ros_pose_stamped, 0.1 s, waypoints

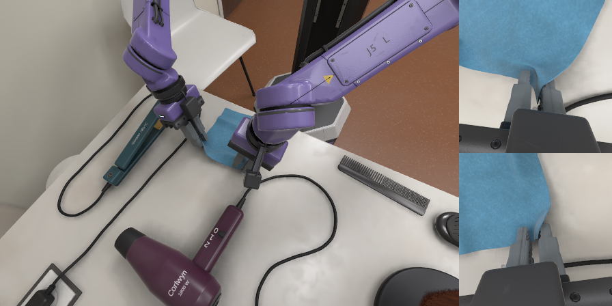R 668 -71 785, 16 37 -91, 99 0 17, 13. L 673 54 784, 17 -30 -94, -3 95 -31, 14. Camera 830 180 1241, -32 -32 -89, -52 84 -12
right_pose: {position: {x: 0.6684, y: -0.0709, z: 0.7846}, orientation: {x: -0.679, y: -0.704, z: -0.194, w: 0.074}}
right_gripper: {position: 0.0129}
left_pose: {position: {x: 0.6728, y: 0.0543, z: 0.7836}, orientation: {x: -0.030, y: 0.984, z: -0.157, w: 0.081}}
left_gripper: {position: 0.0143}

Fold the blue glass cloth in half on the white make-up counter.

right_pose: {position: {x: 0.6716, y: -0.0729, z: 0.7856}, orientation: {x: -0.680, y: -0.704, z: -0.191, w: 0.078}}
right_gripper: {position: 0.0086}
left_pose: {position: {x: 0.6763, y: 0.0555, z: 0.7846}, orientation: {x: -0.029, y: 0.984, z: -0.157, w: 0.080}}
left_gripper: {position: 0.0127}
